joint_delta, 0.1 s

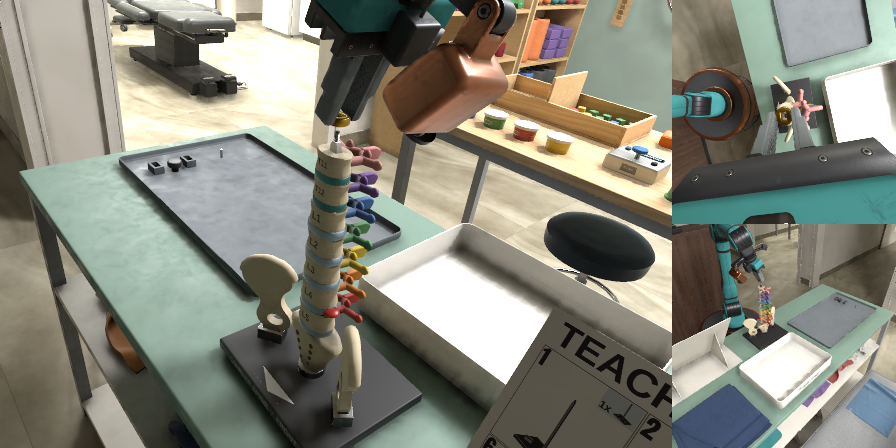R joints 19 1 83 22 103 73, 623 -104 1125, -2 39 -92, 100 4 -1, 21. Camera 337 -446 1268, 56 65 -52, 79 -60 10

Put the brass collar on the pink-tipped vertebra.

R500497521498483493480
